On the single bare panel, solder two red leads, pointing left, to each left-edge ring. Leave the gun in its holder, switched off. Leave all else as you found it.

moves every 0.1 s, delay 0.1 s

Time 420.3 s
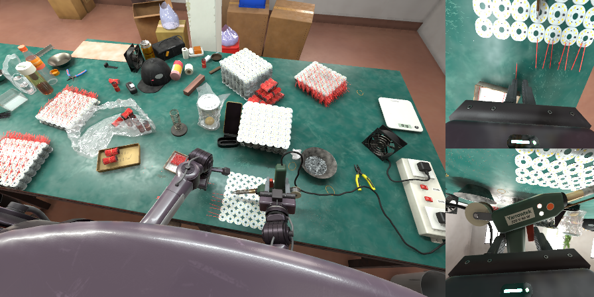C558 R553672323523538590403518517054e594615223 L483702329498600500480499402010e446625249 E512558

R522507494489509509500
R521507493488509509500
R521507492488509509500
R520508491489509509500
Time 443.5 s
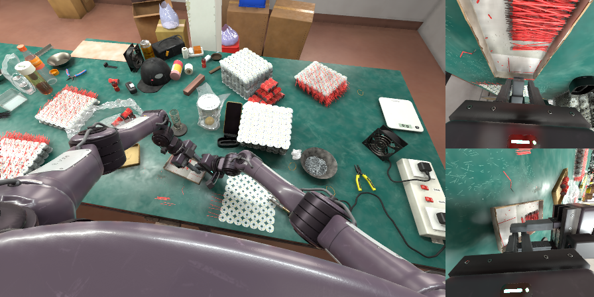C558 R471696347431567529438426525006e550607271 L478696344563574475537501593034e433595304 E512558

L501498497500499500490
L501498497
hold
hold
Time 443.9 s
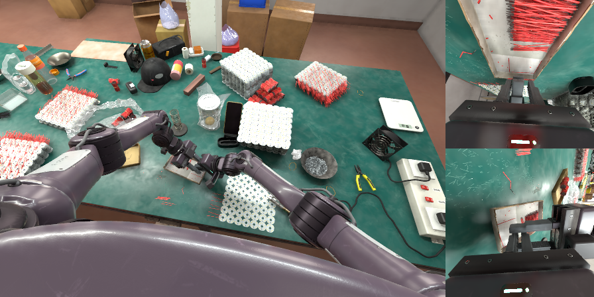C558 R472696347431567529438426525006e550607271 L478696345563574475536501593034e433595304 E512558

hold
hold
hold
L501497498
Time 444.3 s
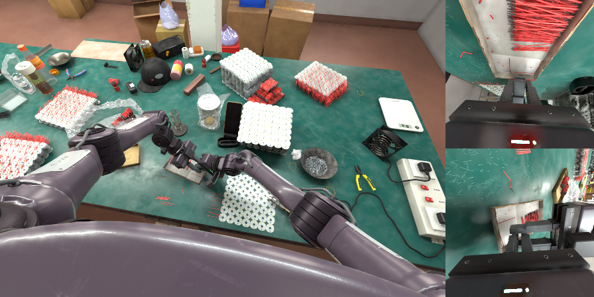C558 R472697347432567529438426525006e550607271 L478697344563574475536501593025e432595304 E512558

hold
hold
hold
R501497496
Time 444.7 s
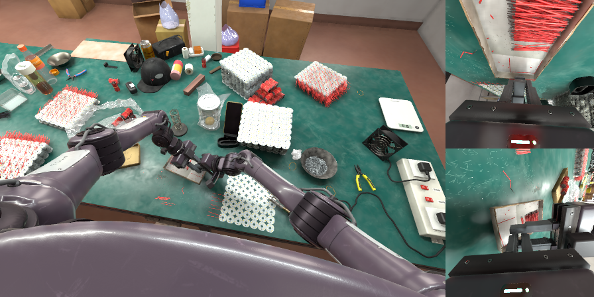C558 R472696347432567529438426525006e550607271 L478696344563574475536501593025e432595304 E512558

R502495495
R504495495
R505494495 L500498498501500500500
R505494495e511501500 L499499499
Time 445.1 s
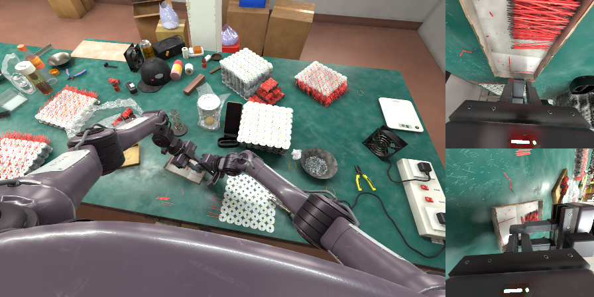C558 R473696347432567529438426525006e553608270 L478696344563573475536501593025e432595304 E512558

R505493495e511500500
R506493494
R506492493
R507491494
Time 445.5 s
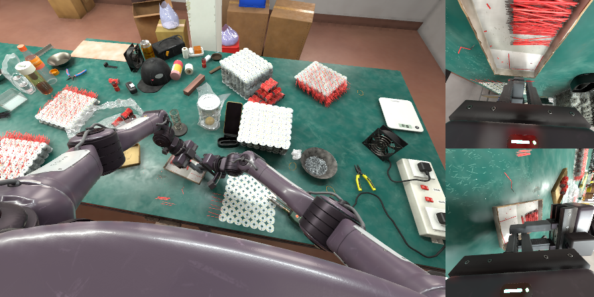C558 R474695346432567530438426526006e556609269 L480695344564572474537501593026e432595304 E512558

R507490494
R508490493
R508489493
R508490493 L488505502502499503507
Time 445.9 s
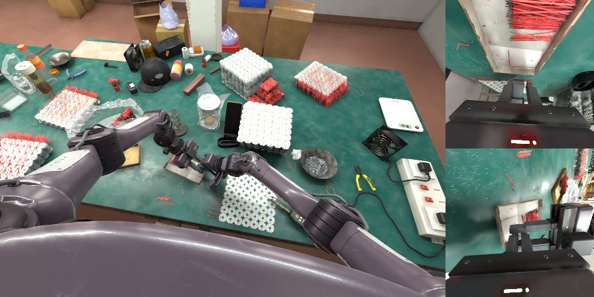C558 R475694346432567530438426526006e559610268 L481694343565571473537501593027e432595304 E512558

hold
R506491494
L487507503
hold
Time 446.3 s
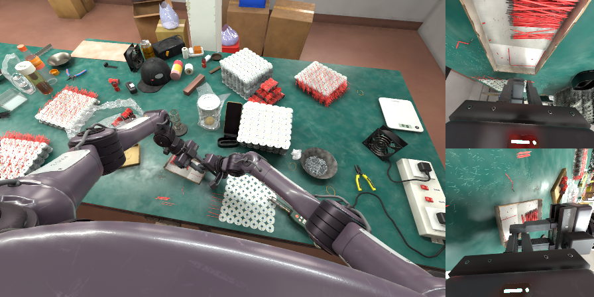C558 R475693345432567530438426526006e559610268 L481694343566570473537502593027e432595304 E512558

hold
hold
hold
hold
